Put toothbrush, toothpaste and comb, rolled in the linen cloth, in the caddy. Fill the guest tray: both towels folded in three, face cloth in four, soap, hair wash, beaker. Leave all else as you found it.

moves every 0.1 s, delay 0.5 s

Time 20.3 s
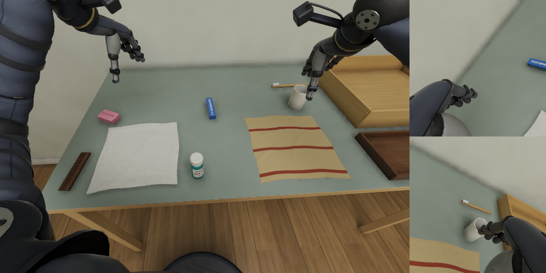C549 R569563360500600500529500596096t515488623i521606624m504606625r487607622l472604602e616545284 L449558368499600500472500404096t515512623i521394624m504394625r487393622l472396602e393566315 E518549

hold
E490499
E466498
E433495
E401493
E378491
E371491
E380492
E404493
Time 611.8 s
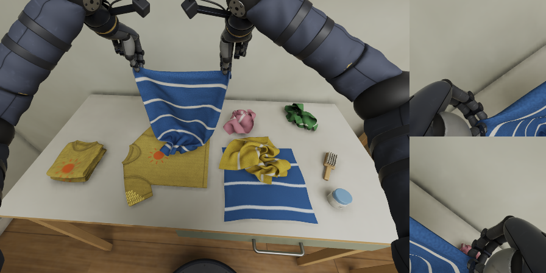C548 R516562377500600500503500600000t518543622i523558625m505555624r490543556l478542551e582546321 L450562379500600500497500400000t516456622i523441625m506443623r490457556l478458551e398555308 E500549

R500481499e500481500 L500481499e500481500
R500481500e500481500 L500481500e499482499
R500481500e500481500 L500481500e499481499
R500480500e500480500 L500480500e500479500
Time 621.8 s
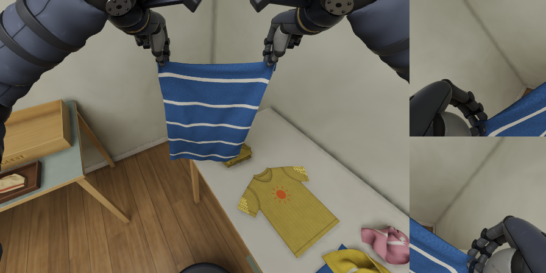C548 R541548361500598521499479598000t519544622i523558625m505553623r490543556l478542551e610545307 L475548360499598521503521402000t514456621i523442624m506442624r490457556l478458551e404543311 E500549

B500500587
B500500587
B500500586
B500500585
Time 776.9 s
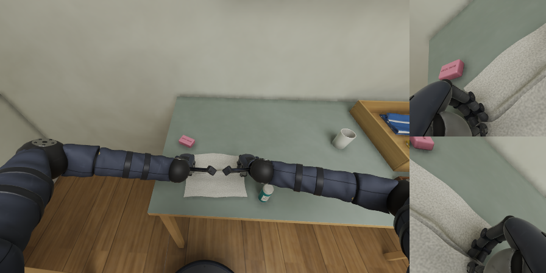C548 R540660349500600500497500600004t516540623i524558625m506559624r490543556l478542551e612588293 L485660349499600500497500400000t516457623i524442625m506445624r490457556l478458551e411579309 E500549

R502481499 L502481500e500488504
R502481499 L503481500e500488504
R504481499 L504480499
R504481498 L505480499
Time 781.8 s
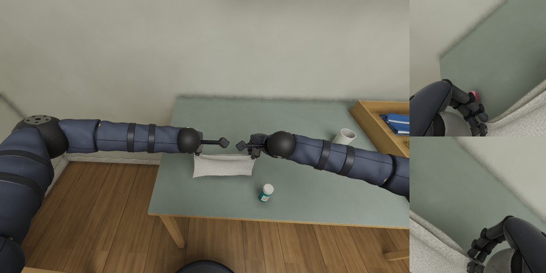C548 R548638357500600500497500600004t516540623i524558625m506559624r490543556l478542551e618577293 L494639359499600500497500400000t516457623i524443625m505445624r490457556l478458551e417569315 E500549

R502510513498500500500 L501511514e508505501
R501510513498500500500 L501511514498500500500
R501511513498500500500 L500512513497500500500
R501511513497500500500 L500511513497500500500
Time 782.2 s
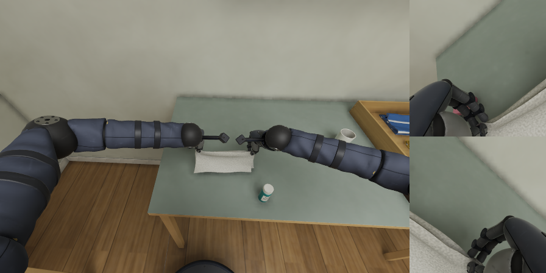C548 R549642364500600496497504600004t516540623i524558625m506559624r490543556l478542551e615578296 L495643365499600497497497400000t516457623i524443625m505445624r490457556l478458551e420569316 E500549

R501511513496500500500 L500511512497500500500
R501512513496500500500e489499511 L500511512497500500500
R500513512496500500500e488501510 L501512512496500500500
R500512513497500500500e487503509 L500512512496500500500
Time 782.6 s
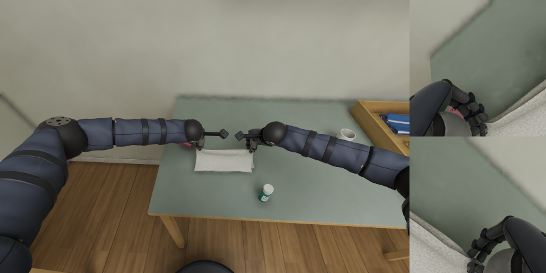C548 R549646369500600493496507600004t516540623i524558625m506559624r490543556l478542551e613579298 L495647371499600493497493400000t516457623i524443625m505445624r490457556l478458551e423571317 E500549

R501513512496501500500 L500513513496500500500
R502512512496500500500 L500513513496500501500
R501512512496500500500 L501513512496500501500
R501511511496500499500 L501511511496500500500
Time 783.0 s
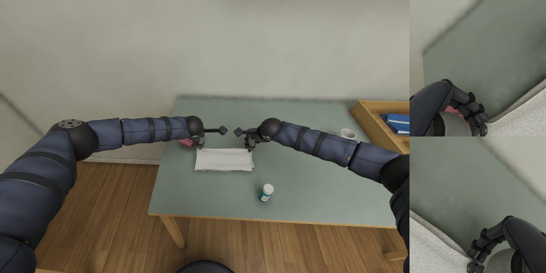C548 R549652375500599487496513599004t516540623i524558625m506559624r490543556l478542551e606580303 L495653377499599487497487401000t516457623i524443625m505445624r490457556l478458551e429574318 E500549

R501510508496500499500 L500508509497500500500
R500507506497500500500 L500505506498500500500
R500504504i498489496 L500504503498500500500
R500502502m499489496 L500503502
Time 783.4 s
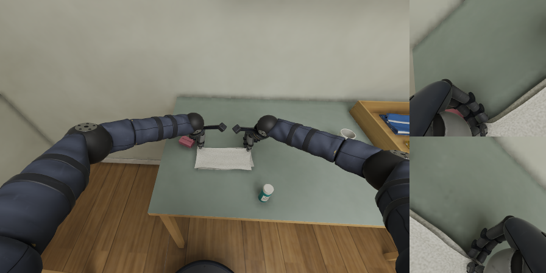C548 R550658380500598480497520598004t516540623i524558625m506558624r490543556l478542551e600582306 L495658382499598480497480402000t516457623i524443625m505445624r490457556l478458551e437577318 E500549

R500501500
Ri498489496
Rt502523490m500489495
Ri498489496
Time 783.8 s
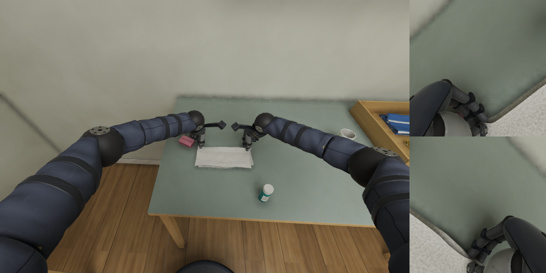C548 R550661383501597476497524597004t516540623i524558625m506558624r490543556l478542551e595583309 L495661384499597476497476403000t516457623i524443625m505445624r490457556l478458551e442579318 E500549

R500500501t501517493i498492497m500492496r500499502l500499501 L499499501t501486494i498508497m501507497r500501502l500501501
R500499502499500500500t499503498i500499499m500499499r500498505l501498506 L500499503t500500499i499501499m501499500r500502506l501503503
R500499503t499493501i500504501m500504501r500496507l501498505 L500499504t499510501i500495500m501493501r501503507l501502507
R500499504t499493501i501505501m500505501r500498507 L500499503t499510502i500496501m500494501r500501507
R500499503t499488501i500509501m500509501l500500502 L500499502t499516502i501490501m500489501
R500498502t499492500i500506500m500506500r500501503 L501499503t500509500i500494500m500493500r500499503l500500502
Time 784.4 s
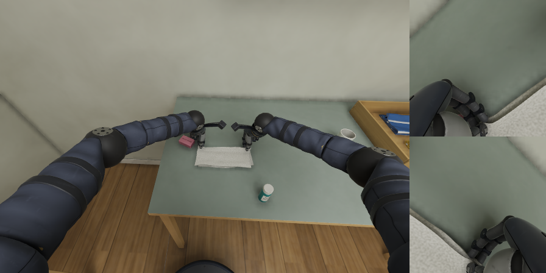C548 R550661383501597476497524597004t516539624i524557625m506558625r490543556l478542551e595583309 L496662385499597476497476403000t516457623i524443625m505445624r490457556l478458551e443579318 E500549

R500499501t500496500r500500502l500500502 L501499502t500505500m500496500r500500502
Rl500500502
hold
hold
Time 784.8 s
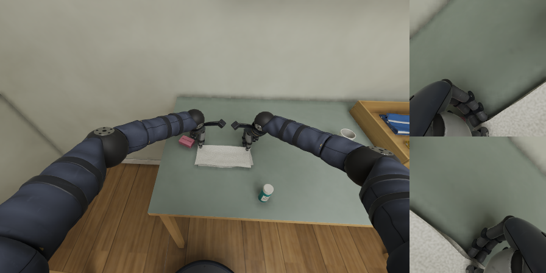C548 R550661384501597475497525597014t515533624i524562626m506562625r490540564l479539556e594583309 L495661386499597476497476403012t515466624i523439625m506439625r490460564l479461558e444579318 E500549

R499497500501500500500 L499497500
R500495501t500499500 L499494500501500500500i500499500m500499500
R500491502501499500500 L500491499502500500500
R500488501502499500500t500498500i500502500m500502500 L500489499502500500500t500501500i500498500m500498500
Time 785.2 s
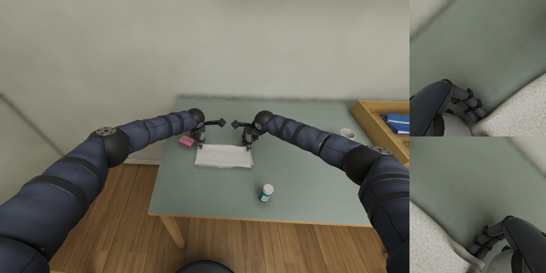C548 R550661385501597475497525597025t515527624i524567626m506567625r490540566l478539559e594583310 L496661387499597476497476403025t515473625i523434625m506434625r490460566l478461559e445579318 E500549

R500485501503499500500 L500487500502500500500
R500484501503498500500t500498500i500502500m500502500 L500485501503500500500t500502500i500498500m500498500e491489503
R500485500503498500500 L501485501503500500500
R500488500503498500500t500498500i500502500m500502500 L500487501503500500500t500503500i500497500m500497500
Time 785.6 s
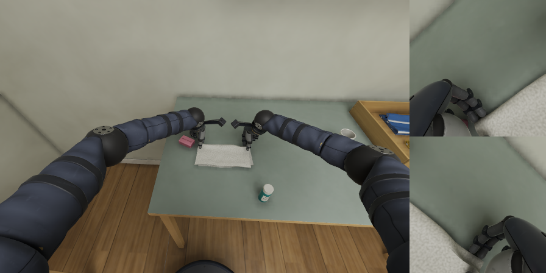C548 R550659385501597476496524597025t515527624i524567626m506567625r490540566l478539559e594582310 L495659387499597477497477403025t515473625i523433625m506433625r490460566l478461559e443578318 E500549

R499489499502493500500 L499487502502502499500t500503500
R497490498502487501500t500497500i500503500m500503500 L497488502502504499500t500504500i500497500m500497500
R495490497502484501500e508492498 L495488503502505500500i500497500m500497500
R493490496502483501500t500497500i500503500m500503500 L494487502502505500500t500504500i500497500m500497500
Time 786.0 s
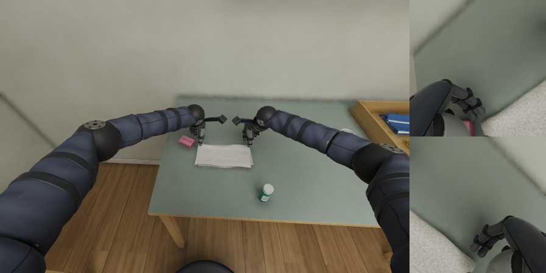C548 R550652386501598481494519598030t515525624i524569626m506569625r490540566l478539559e598580309 L495653387499598481497481402029t515475625i523431625m506431625r490460566l478461559e439574319 E500549

R492490495502483501500 L492486502502505499500t500504500i500497500m500497500
R490491494502483501500t500497500i500503500m500503500 L491487502502505499500t500504500i500497500m500497500
R489491494502484501500 L490488503503505500500t500504500i500497500m500496500
R488491493501484501500t500497500i500503500m500503500 L490489504503505500500i500497500
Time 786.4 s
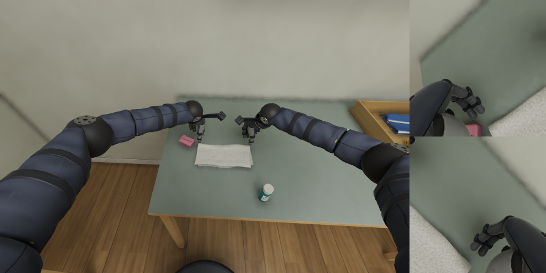C548 R549648385503599485478516596035t515522624i524572626m506572625r490540566l478539559e601578308 L494647388498599485492485401036t515479625i523427625m506427625r490460566l478461559e435572319 E500549

R488492493501484501500 L489490504502506499500t500504500i500496500m500496500
R487494493502483502500t500497500i500502500m500502500 L489491503502505499500
R487496492502483502500 L490492503502505500500t500504500i500496500m500496500
R487497492501484501500t501497500i500502500m500502500 L490494502502505500500i500497500e489494498
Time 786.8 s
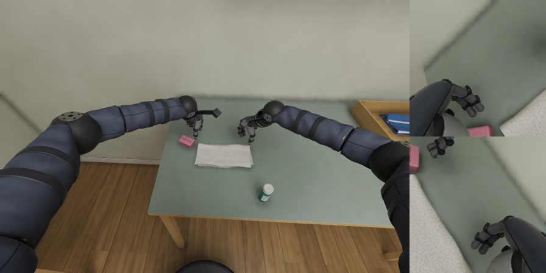C548 R545644383505599489454512588041t515519624i524575626m506575625r490540566l478539559e603576307 L491642390498599489485489402045t515483625i523424625m506423625r490460566l478461559e429569319 E500549

R488497494501484501500i500502500m500502500 L492496502502505499500t501504500i500496500m500496500e490495498
R489498495502483501500t500498500i500502500m500502500 L492498503502505499500
R489500495501483502500 L493500502502505499500t500503500i500497500m500497500
R489502495501484502500t500499500i500502500m500501500 L493500501502504500500t500504500i500497500m500497500
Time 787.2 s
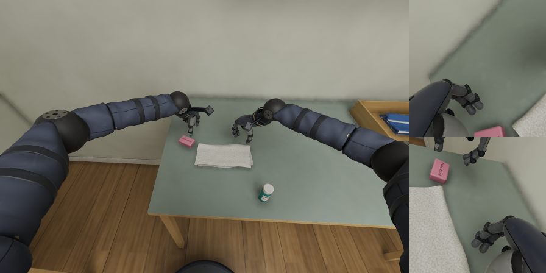C548 R540641381506600492436509576046t514517624i524577626m507577625r490540566l478539559e604576307 L487638391498600492478492403052t514487625i524420625m506420625r490460566l478461559e425567318 E500549

R489505495501484502500t500499500i500501500 L493500502501504500500i500497500
R489506495500483502500t500499500i500501500m500501500 L494500502501505499500t500503500i500497500m500497500
R489508496500483502500t500499500i500501500e488505505 L495501502501505499500t500502500
R488509497501484501500t500498500m500502500 L495502502501504500500t500503500i500497500m500497500
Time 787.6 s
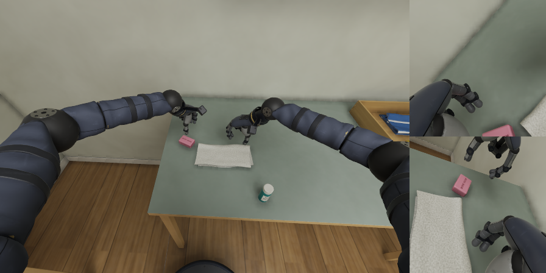C548 R534640378505600496417507555051t515514624i524579626m507580625r490540566l478539559e602577308 L483637392498600496469495405060t515491625i524415625m506415625r490460566l478461559e420566317 E500549

R489511497501484501500m500501500 L495503502501504499500
R490512496500484502500i500501500m500501500 L495503501501504499500t500503500i500497500m500497500
R491511496500485502500 L496503501501504500500
R492510497501488501500 L497503501501504500500
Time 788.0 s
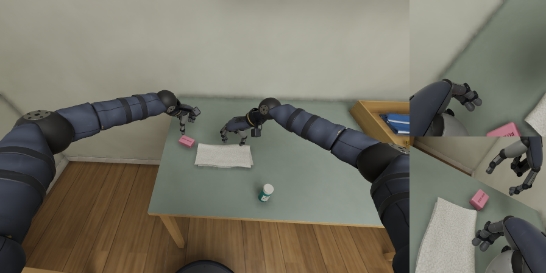C548 R529643376503600498406504533053t515513624i524581626m507581625r490540566l478539559e597580309 L480637393498600498463497407067t515494625i524412625m506412625r490460566l478461559e417566316 E500549

R494509498501491501500 L498503500
R496506499500494501500 L499502500501501499500
R498503500500497500500
hold
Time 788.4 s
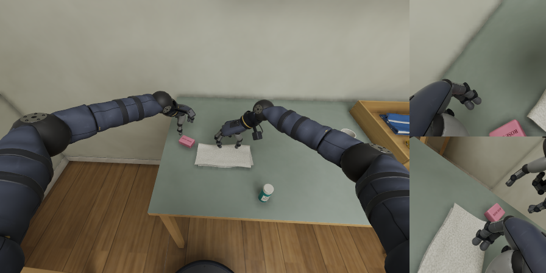C548 R525648375501600499400501510055t515512624i524582626m507582625r490540566l478539559e591583311 L478638394499600499457499410074t515497625i524409625m507409625r490460566l478461559e416567315 E500549

L500500500
hold
hold
hold
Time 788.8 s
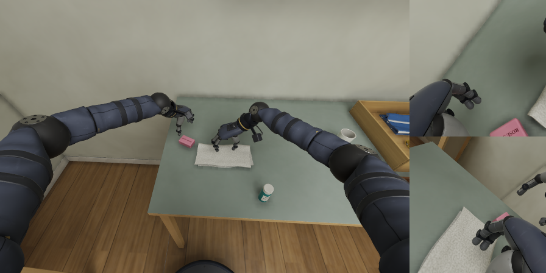C548 R523651374500600500400500500055t515512624i524582626m507582625r490540566l478539559e587585312 L478639394500600501455500411074t515498625i524409625m507408625r490460566l478461559e415568315 E500549

R500502500
R500504501
R499507502
R499510503500501500500
R499512503
R500513503500501500500
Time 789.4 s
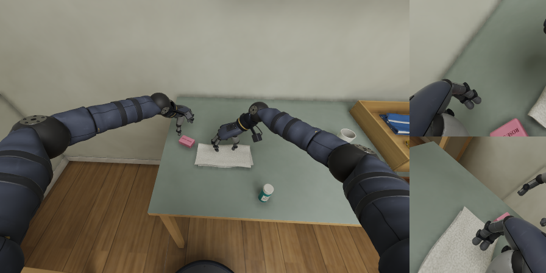C548 R523651374500600500400500500055t515512624i524582626m507582625r490540566l478539559e586585312 L477639394500600501455500411074t515498625i524409625m507408625r490460566l478461559e415568315 E500549

R500512502
R500510501
R500508500
R500508499
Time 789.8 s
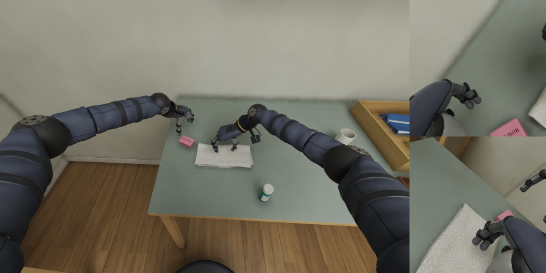C548 R523655375500600500400500501055t515512624i524582626m507582625r490540566l478539559e584587312 L477639394500600501455500411074t515498625i524409625m507408625r490460566l478461559e415568315 E500549

R499508499
R499507500
R500504500
R500503500t500501500
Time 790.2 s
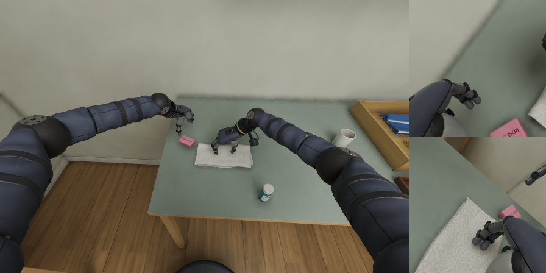C548 R523660376500600500400500502055t515512624i524582626m507582625r490540566l478539559e581589312 L478639394500600501455500411074t515498625i524409625m507408625r490460566l478461559e415568315 E500549

hold
R500503500
hold
Rm499500500
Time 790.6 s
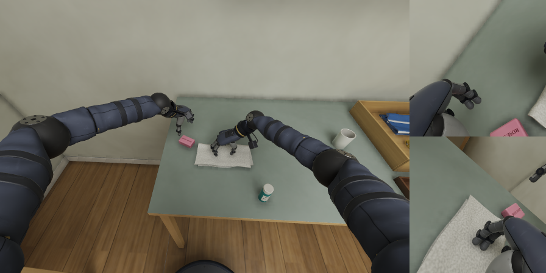C548 R522662376500600500400500502056t515511624i524581626m507582625r490540566l478539559e579590312 L477639394500600501455500411074t515498625i524409625m507408625r490460566l478461559e415568315 E500549

hold
R501503500t500502500
Rt500504500i500498500m500498501
Rt500509500i500496500m500496500r500500499
Rt501517498i499492499m500492499r500500497l501500498
Rt501521497i499489499m500490498
R501503500t501515497i499491499m500491498r500500497l501501497
Rt500505499m500495499r500500497 L500500500
Rt500499501i500496500m500497501l500500498
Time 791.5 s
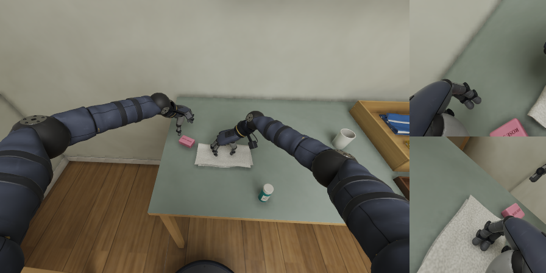C548 R522662376500600500400500501053t515513624i524581626m506581625r490540566l478539559e579590312 L477639394500600501455500411074t515498625i524409625m507408625r490460566l478461559e415568315 E500549

Rt500497501m500499501r500500498l500500498
Rt500495501i501500500m500501501r499500500l501500500
Rt500491502i501503501m500504501r500500502l500500502
Rt499489502i501506501m500506501l500500503
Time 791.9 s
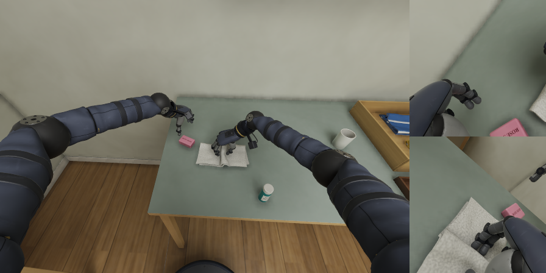C548 R522662376500600500400500502024t516532622i523571625m506570623r491540563l479540556e579590312 L478639394500600501455500411074t515498625i524409625m507408625r490460566l478461559e415568315 E500549

Rt499490501m500506501r500500502l500500503
Rt499492500i500505500m500505501r500500502
Rt500494500i500504500m500504501r500500502
Ri500504500r500500502l500499501
Rt500499500i500502500m500502500l500499501
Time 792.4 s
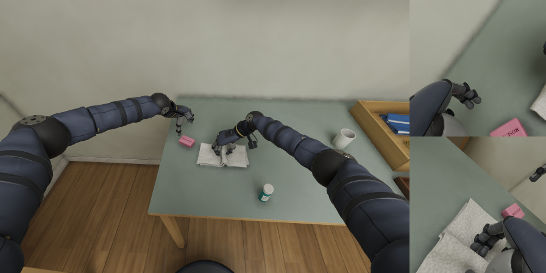C548 R522662376500600500400500502030t516526624i523570625m506570624r490540562l479540556e579590312 L477639394500600501455500411074t515498625i524409625m507408625r490460566l478461559e415568315 E500549

Rt501508500i500497500m500497500
Rt501518497i499492499m500492498r500501498l500500498
Rt502526494i499487498m500488497r500500497
Rt502525492i499487497m500488496l501500497
